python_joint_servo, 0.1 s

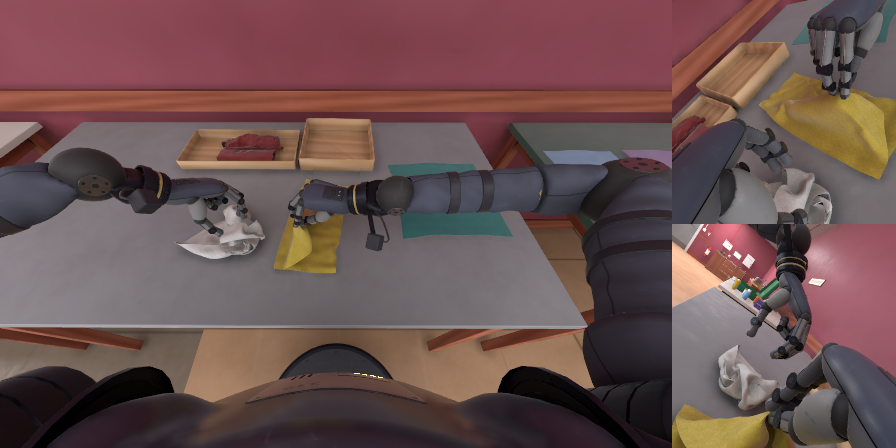R joints 84 37 -104 116 65 -6 14, 426 83 109, 9 55 -83, 14 82 56, 0, tips 14 40 125, 24 49 125, 6 51 126, -10 43 56, -22 42 51. L joints 116 82 -120 129 94 -45 11, 417 236 119, -11 -18 -98, -81 59 -2, 44, tips 15 -17 124, 23 -77 125, 7 -77 125, -10 -40 66, -21 -39 59. Torso joints 618. Base. Head 0 54. Camera 123 0 520, 58 0 -81, 0 -100 0
right.servo_j([1.472, 0.641, -1.809, 2.033, 1.134, -0.108, 0.236])
right.gripper.move(0.000)
right.move_thumb(0.014, 0.040, 0.125)
right.move_index(0.024, 0.049, 0.125)
right.move_middle(0.006, 0.051, 0.126)
right.move_ring(-0.010, 0.043, 0.056)
right.move_little(-0.022, 0.042, 0.051)
left.servo_j([2.018, 1.432, -2.098, 2.243, 1.649, -0.781, 0.198])
left.gripper.move(0.044)
left.move_thumb(0.015, -0.017, 0.124)
left.move_index(0.023, -0.077, 0.125)
left.move_middle(0.007, -0.077, 0.125)
left.move_ring(-0.010, -0.040, 0.066)
left.move_little(-0.021, -0.039, 0.059)
torso.move(0.618)
base.move(0.000, 0.000, 0.000)
head.move(-0.001, 0.950)

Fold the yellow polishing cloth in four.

right.servo_j([1.582, 0.640, -1.910, 2.048, 1.203, -0.125, 0.230])
right.gripper.move(0.001)
right.move_thumb(0.016, 0.054, 0.121)
right.move_index(0.022, 0.045, 0.124)
right.move_middle(0.006, 0.046, 0.123)
right.move_little(-0.021, 0.042, 0.051)
left.gripper.move(0.045)
left.move_middle(0.007, -0.076, 0.125)
